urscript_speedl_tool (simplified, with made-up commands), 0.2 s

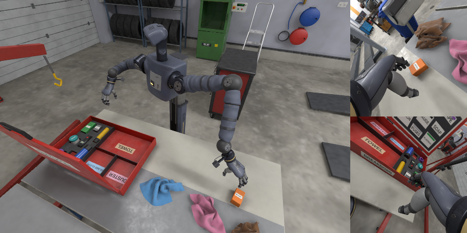R -506 799 1067, 0 100 0, -40 0 -92, 79, tips 15 -1 124, 21 94 126, 4 94 125, -13 95 122, -27 93 108. L 318 855 430, 0 100 0, -75 0 66, 78, tips 15 0 125, 21 -93 126, 4 -93 125, -13 -94 122, -28 -94 107. Base. Camera 982, 1 67 74, 100 -1 0

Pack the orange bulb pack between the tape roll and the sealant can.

right: speedl(in_tool([0.000, 0.000, 0.000, 0.00, 0.00, 0.00]), a=5)
right: rq_move(44)
right: set_thumb([0.000, 0.000, 0.000])
right: set_index([0.000, 0.000, 0.000])
right: set_middle([0.000, 0.000, 0.000])
right: set_ring([0.000, 0.000, 0.000])
right: set_little([0.000, 0.000, 0.000])
left: speedl(in_tool([0.052, -0.156, 0.056, -0.03, -0.01, -0.29]), a=5)
left: rq_move(48)
left: set_thumb([0.000, 0.000, 0.000])
left: set_index([0.000, 0.000, 0.000])
left: set_middle([0.000, 0.000, 0.000])
left: set_ring([0.000, 0.000, 0.000])
left: set_little([0.000, 0.000, 0.000])
set_base([0.000, 0.000, 0.00])
